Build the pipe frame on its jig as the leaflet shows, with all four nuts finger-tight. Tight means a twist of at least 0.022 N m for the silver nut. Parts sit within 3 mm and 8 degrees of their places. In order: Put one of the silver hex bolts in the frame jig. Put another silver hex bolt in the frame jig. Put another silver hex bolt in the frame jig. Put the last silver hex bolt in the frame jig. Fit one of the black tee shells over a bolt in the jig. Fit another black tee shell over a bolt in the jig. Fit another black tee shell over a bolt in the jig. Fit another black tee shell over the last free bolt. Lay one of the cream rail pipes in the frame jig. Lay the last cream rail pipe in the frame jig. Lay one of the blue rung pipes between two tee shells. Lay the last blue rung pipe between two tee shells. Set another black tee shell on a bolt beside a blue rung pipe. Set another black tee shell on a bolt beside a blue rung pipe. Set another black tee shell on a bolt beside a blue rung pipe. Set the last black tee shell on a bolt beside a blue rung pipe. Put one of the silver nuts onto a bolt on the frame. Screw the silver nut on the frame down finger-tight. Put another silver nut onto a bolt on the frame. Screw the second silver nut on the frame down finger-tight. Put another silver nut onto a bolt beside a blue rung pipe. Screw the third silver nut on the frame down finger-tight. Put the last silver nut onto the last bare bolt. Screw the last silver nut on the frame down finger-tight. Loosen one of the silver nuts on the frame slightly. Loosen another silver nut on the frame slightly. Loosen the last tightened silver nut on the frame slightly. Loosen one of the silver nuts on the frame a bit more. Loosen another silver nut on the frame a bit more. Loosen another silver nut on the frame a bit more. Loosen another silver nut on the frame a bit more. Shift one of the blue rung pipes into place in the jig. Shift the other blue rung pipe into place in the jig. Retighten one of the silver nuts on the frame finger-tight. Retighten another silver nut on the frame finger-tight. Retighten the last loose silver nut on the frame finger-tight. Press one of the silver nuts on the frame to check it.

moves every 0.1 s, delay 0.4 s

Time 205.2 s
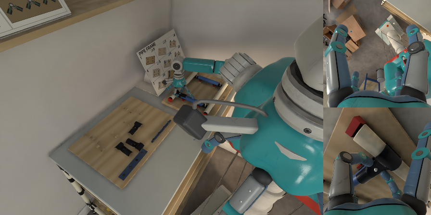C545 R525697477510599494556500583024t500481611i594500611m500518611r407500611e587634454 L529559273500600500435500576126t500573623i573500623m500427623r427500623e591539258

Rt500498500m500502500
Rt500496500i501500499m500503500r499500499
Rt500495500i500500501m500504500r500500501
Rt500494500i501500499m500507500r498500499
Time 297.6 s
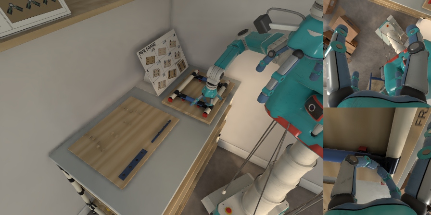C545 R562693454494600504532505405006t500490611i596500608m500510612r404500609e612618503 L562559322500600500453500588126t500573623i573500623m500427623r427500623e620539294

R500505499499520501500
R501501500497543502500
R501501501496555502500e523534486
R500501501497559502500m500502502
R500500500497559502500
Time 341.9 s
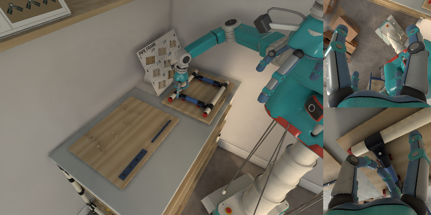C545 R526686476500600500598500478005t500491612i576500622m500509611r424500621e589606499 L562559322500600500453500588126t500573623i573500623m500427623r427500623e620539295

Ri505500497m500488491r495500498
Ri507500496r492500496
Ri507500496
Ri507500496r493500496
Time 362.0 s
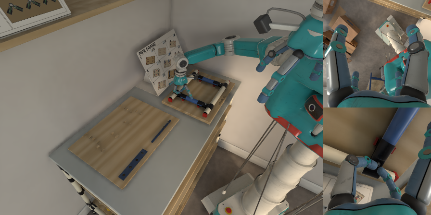C545 R526692476506600496440501420005t500491611i596500608m500510612r404500608e592623496 L562559322500600500453500588126t500573623i573500623m500427623r427500623e620539294

R500503500498467502500
R501506500500493501500
R501504500501523499500
R501501501503546498500t500499501e503512497
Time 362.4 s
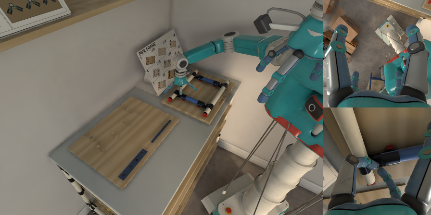C545 R526692476506600496522495403005t500491611i596500608m500510611r404500608e590619497 L562559322500600500453500588126t500573623i573500623m500427623r427500623e620539294

R501501500503557498500m500499500
R501500500503559498500t500498502
R501500500503560497500t500497503
R501500500503560497500
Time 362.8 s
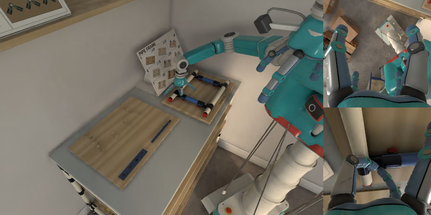C545 R526694476506600496497497400004t500492610i596500608m500510611r404500608e591622496 L562559322500600500453500588126t500573623i573500623m500427623r427500623e620539294

R501500500503559497500t500496503m500500499
R501500500503555498500t500496503
R502496500502535498500t500496504
R502493500501509499500
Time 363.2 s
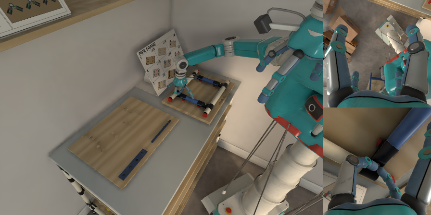C545 R526694476506600496420502440004t500492610i596500608m500509612r404500608e592626495 L562559322500600500453500588126t500573623i573500623m500427623r427500623e620539294

R501493501499478501500
R500495501497454502500t500501499
R500497500497444502500t500502498
R500498500497442502500
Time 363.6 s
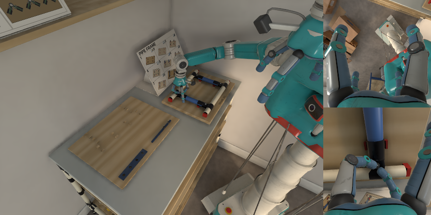C545 R526693476506600496401506485008t500489613i596500608m500510611r404500608e593629494 L562559322500600500453500588126t500573623i573500623m500427623r427500623e620539294

R500498500496442502500
R500498500496442502500
R501499500496442503500
R501500500497446503500
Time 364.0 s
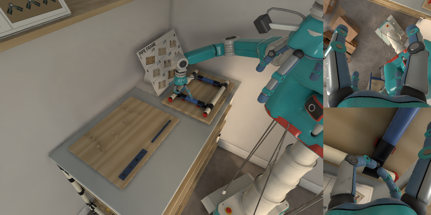C545 R526692476506600497440501420006t500490612i596500608m500510611r404500608e592624496 L562559322500600500453500588126t500573623i573500623m500427623r427500623e620539294

R501503500498466501500
R500506500500493500500
R500505501501523499500
R500501501503547498500m500500501
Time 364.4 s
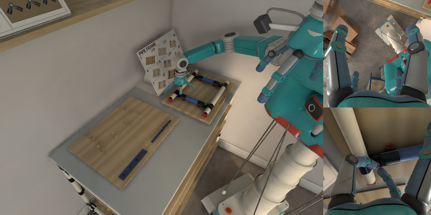C545 R526693476506600496522495403006t500490612i596500608m500510611r404500608e591620497 L562559322500600500453500588126t500573623i573500623m500427623r427500623e620539294

R501500500503557498500
R501500500503559498500t500501500m500501503
R501500501504559498500e504514496
R501500500504559497500t500501499m500502503
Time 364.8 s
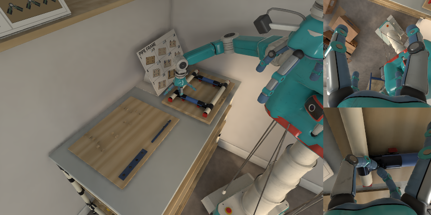C545 R526694476506600496496497400005t500490611i596500608m500509609r404500608e590622496 L562559322500600500453500588126t500573623i573500623m500427623r427500623e620539294

R501501500503559497500
R501500501503555498500m500503503
R501496501502535499500m500503504
R501493500500509499500m500504504
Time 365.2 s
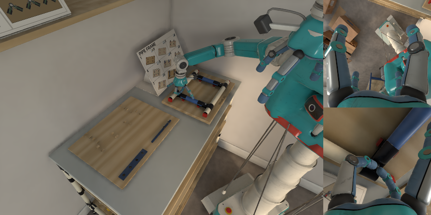C545 R526694476506600497420502439004t500490612i596500608m500508610r404500608e592627495 L562559322500600500453500588126t500573623i573500623m500427623r427500623e620539294

R500493500499479500500
R500495500498454502500m500501500
R501497501497444503500m500499498
R501498500496442502500m500498498
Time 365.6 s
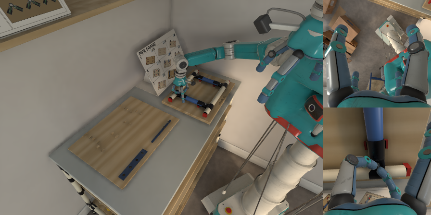C545 R526693476506600496401505486005t500491611i596500608m500509612r404500608e593630494 L562559322500600500453500588126t500573623i573500623m500427623r427500623e620539294

R500498500496442502500
R500499500497441502500
R501499500497442502500
R501499500497446502500
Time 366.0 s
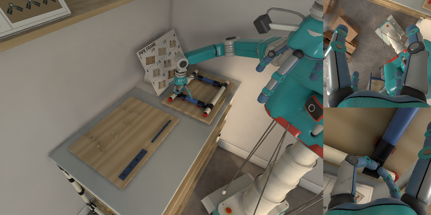C545 R526692476506600496440501420006t500491611i596500608m500510612r404500608e592624496 L562559322500600500453500588126t500573623i573500623m500427623r427500623e620539295

R501499501498467501500
R500498500499488501500
R500498500
hold
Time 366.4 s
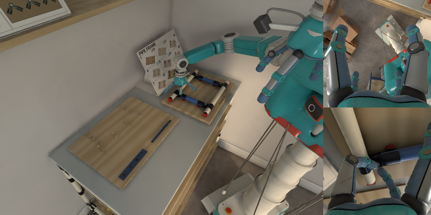C545 R526693476506600497522495403005t500491611i596500608m500509612r404500608e590620497 L562559322500600500453500588126t500573623i573500623m500427623r427500623e620539294

R501499500
R500503500
R500506500500504500500
R500504500501525499500
R501501500503547498500t500499501
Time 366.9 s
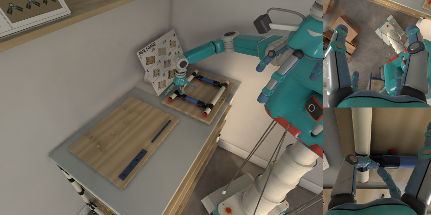C545 R526693476506600496532495405005t500491611i596500608m500509612r404500608e590619497 L562559322500600500453500588126t500573623i573500623m500427623r427500623e620539294

R501501501503557497500
R501501500503559497500t500498502
R501500500503559497500m500502502
R501500500504558498500e505515495
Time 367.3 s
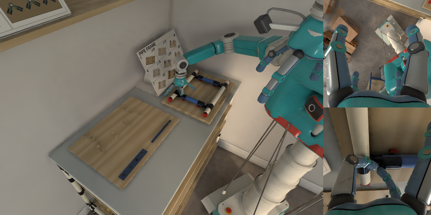C545 R526694476506600496507496400003t500492610i596500608m500508610r404500608e591622496 L562559322500600500453500588126t500573623i573500623m500427623r427500623e620539294

R501501500504559498500t500498503
R501500500503555498500m500503503
R502496500502535498500
R502493500500508499500m500503503
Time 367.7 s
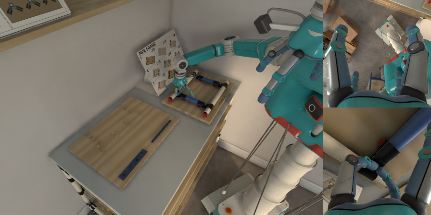C545 R526694476506600496427502431003t500491610i596500608m500508610r404500608e592627494 L562559322500600500453500588126t500573623i573500623m500427623r427500623e620539294

R501494501498478501500m500502501
R500495501497454502500t500500499m500500499
R500497500497444502500t500501499m500499499
R500498500497442502500m500499499
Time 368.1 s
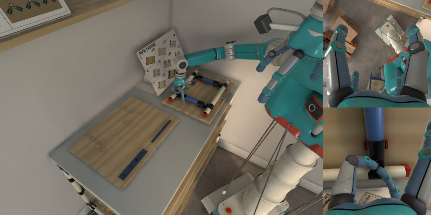C545 R526693476506600496401506487006t500490612i596500608m500510612r404500608e593630494 L562559322500600500453500588126t500573623i573500623m500427623r427500623e620539294

R500498501496442503500
R501498501496442503500t500500499
R501499500497441502500
R500500500497445502500
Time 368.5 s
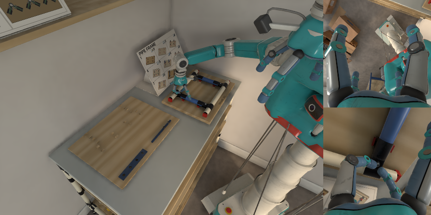C545 R526692476506600496431502427007t500490612i596500608m500510612r404500608e592625495 L562559322500600500453500588126t500573623i573500623m500427623r427500623e620539294

R500503500498467501500
R501506500500493501500
R500504500501523500500
R501501500502546498500
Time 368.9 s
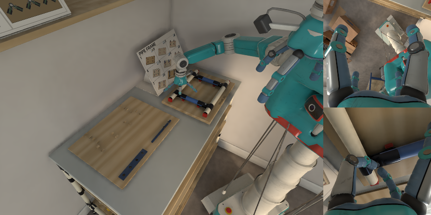C545 R526693476506600496513496401006t500491611i596500608m500510612r404500608e591620497 L562559322500600500453500588126t500573623i573500623m500427623r427500623e620539294

R501500500503557497500
R500500500504559497500m500499500
R500500500504559498500t500501501
R501500500504560498500
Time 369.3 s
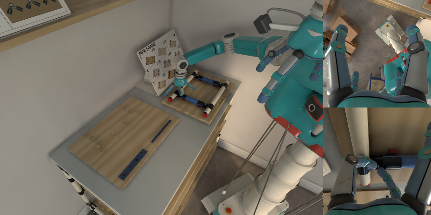C545 R526694476506600496507496400006t500490611i596500608m500510611r404500608e591623496 L562559322500600500453500588126t500573623i573500623m500427623r427500623e620539294

R501500500503559498500
R500499500503555498500e504515494
R500496500502535498500
R501493500500509499500
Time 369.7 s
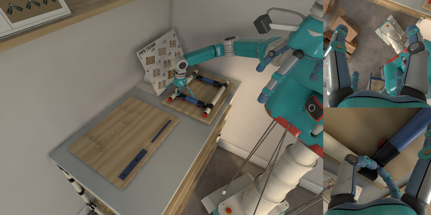C545 R526695476506600497428502431006t500490611i596500608m500510611r404500608e592627495 L562559322500600500453500588126t500573623i573500623m500427623r427500623e620539294

R501493500499478501500
R501495501497454502500t500500499
R501497500496444502500
R500498500497442503500
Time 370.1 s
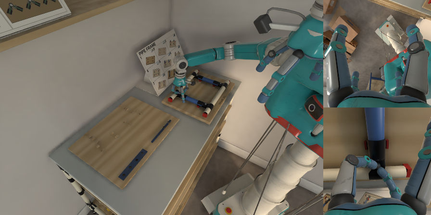C545 R526694476506600496401506487006t500491612i596500608m500510611r404500608e593630493 L562559322500600500453500588126t500573623i573500623m500427623r427500623e620539294

R500498500497442503500
R501498500497442502500
R500499501496442502500
R500500500496446502500
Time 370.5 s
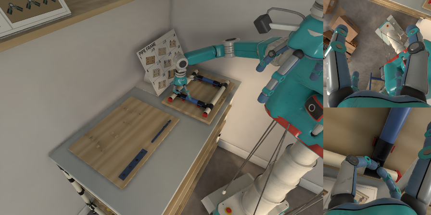C545 R526693476506600496432501427005t500491611i596500608m500509611r404500608e592625495 L562559322500600500453500588126t500573623i573500623m500427623r427500623e620539294

R500503500498466501500
R501506500500492500500
R501504501502523500500
R501501500503547499500
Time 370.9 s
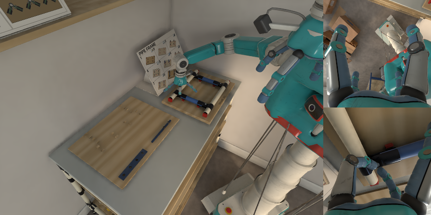C545 R526693477506600496512495401005t500491611i596500608m500509611r404500608e591621496 L562559322500600500453500588126t500573623i573500623m500427623r427500623e620539294

R501501500503557498500m500501501
R501501500503559497500t500498502m500502502
R501501501503560497500
R501501500503559498500
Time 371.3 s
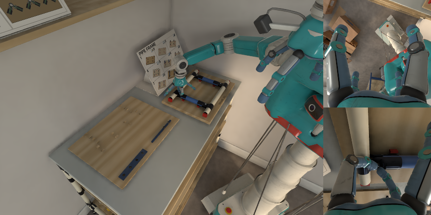C545 R526694476505600497507496400003t500492610i596500608m500508610r404500608e591623496 L562559322500600500453500588126t500573623i573500623m500427623r427500623e620539294

R501501500503559498500t500498503m500503503e504517494
R501500500503555497500
R501497500502535498500m500504503
R501494500501509500500t500497503
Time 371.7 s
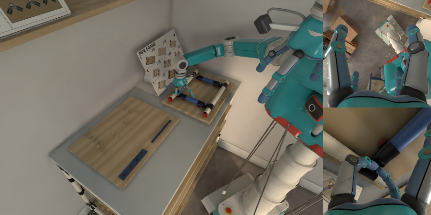C545 R526694477506600496428502431003t500492610i596500608m500508610r404500608e592627495 L562559322500600500453500588126t500573623i573500623m500427623r427500623e620539294

R501494501499479501500
R501495501497454502500t500500499m500499499
R501497500497444502500t500501498
R500498500497442502500
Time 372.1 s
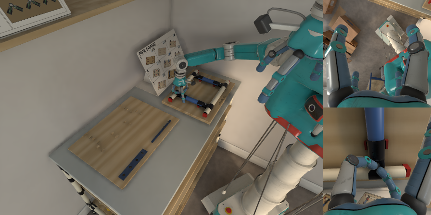C545 R526694476506600496401505486006t500490612i596500608m500510612r404500608e593631493 L562559322500600500453500588126t500573623i573500623m500427623r427500623e620539295

R500498500496442502500t500501499
R500498500496442502500
R500499500497442503500
R501499500497446502500
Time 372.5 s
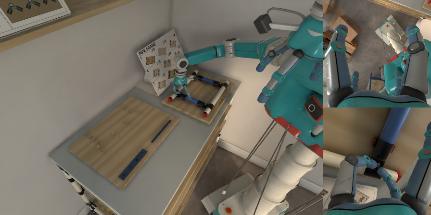C545 R526693476506600497431501427007t500490612i596500608m500510612r404500608e592625495 L562559322500600500453500588126t500573623i573500623m500427623r427500623e620539295

R501499501498466501500
hold
hold
R501498500500500500500
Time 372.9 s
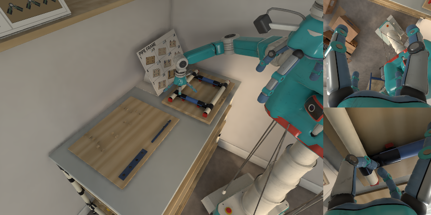C545 R526693476506600496512496401006t500491611i596500608m500510611r404500608e591621496 L562559322500600500453500588126t500573623i573500623m500427623r427500623e620539295

hold
R500499500
R500502500
R500505500500504500500
R500503500502525499500
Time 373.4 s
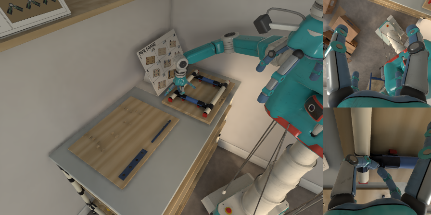C545 R526693476506600496532494405006t500491611i596500608m500510611r404500608e591620497 L562559322500600500453500588126t500573623i573500623m500427623r427500623e620539295

R501501500503546498500
R501500500503556498500
R501500500503559498500
R501500500504559498500
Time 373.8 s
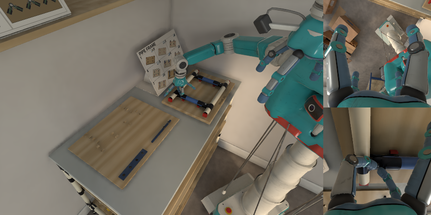C545 R526694476506600496516495401006t500490611i596500608m500509610r404500608e590622496 L562559322500600500453500588126t500573623i573500623m500427623r427500623e620539295

R501500500504559498500m500500502e504515494
R501501500503559498500
R501500500503555497500
R501496500502534498500m500501502
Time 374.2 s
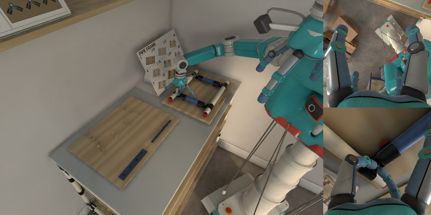C545 R526694476506600496435501424006t500490611i596500608m500509610r404500608e592626495 L562559322500600500453500588126t500573623i573500623m500427623r427500623e620539295

R501493500500508500500t500502499
R501493500499478501500t500501500
R501495500497454502500m500500499
R501497500497443502500
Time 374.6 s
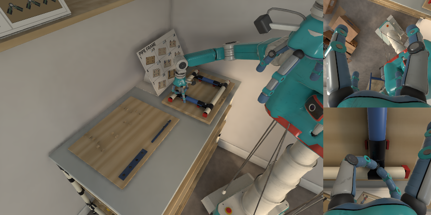C545 R526694476506600496401505487005t500490611i596500608m500509611r404500608e593631493 L562559322500600500453500588126t500573623i573500623m500427623r427500623e620539294

R500498501497441502500
R500498500496442502500
R501498501496442502500
R501499501497442502500
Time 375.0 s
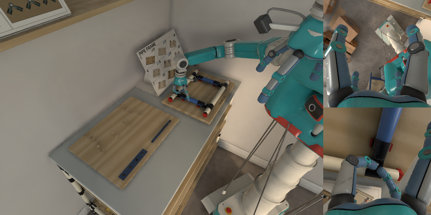C545 R526692476506600496424502435005t500491611i596500608m500509611r404500608e593627495 L562559322500600500453500588126t500573623i573500623m500427623r427500623e620539294

R500500500497446502500
R500503500498466502500
R501506500499492501500
R501504500501523499500
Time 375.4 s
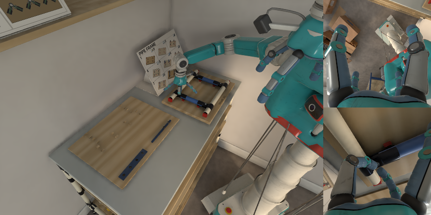C545 R526692476506600496491497400005t500491611i596500608m500509611r404500608e591623496 L562559322500600500453500588126t500573623i573500623m500427623r427500623e620539294

R500501500503547498500t500499501
R500501500503557498500t500498501
R501501500503559498500m500501501
R501500500504559497500t500497502e504515495
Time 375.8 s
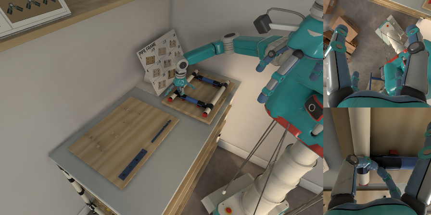C545 R526694476506600496517495402003t500492610i596500608m500509611r404500608e591622496 L562559322500600500453500588126t500573623i573500623m500427623r427500623e620539294

R501500500503560497500
R501500500503560498500m500502502
R501500500503555498500t500498503m500501501
R501496500502534498500t500497503
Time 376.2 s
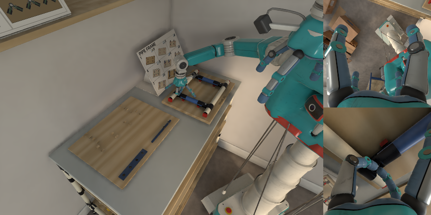C545 R526694476506600497436501423004t500491610i596500608m500508610r404500608e592627494 L562559322500600500453500588126t500573623i573500623m500427623r427500623e620539294

R501492500501509499500
R501492500499478501500
R501495500497454502500t500501499
R501498501497444502500
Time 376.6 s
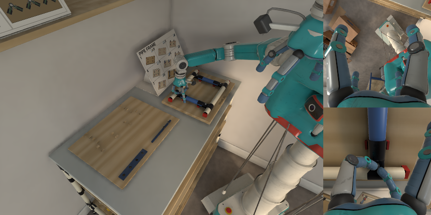C545 R526694476506600496401505486006t500490611i596500608m500510611r404500608e593631493 L562559322500600500453500588126t500573623i573500623m500427623r427500623e620539294

R500498501496442502500t500502499
R500498500496442502500
R500498500497442503500
R501499500497442503500
